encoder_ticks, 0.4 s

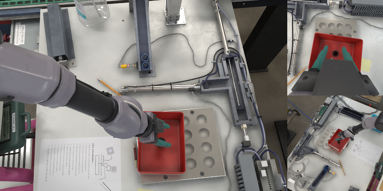R joints 2 36 -1 116 -2 -3 4, 850 -120 124, 50 -2 -86, -5 -100 0, 48. Camera 757 -337 1037, 4 36 -93, 100 -9 0
2068,2461,2042,3364,2026,2018,2095,48

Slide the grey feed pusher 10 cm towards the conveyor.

2030,2542,2033,3162,2001,2160,2070,0
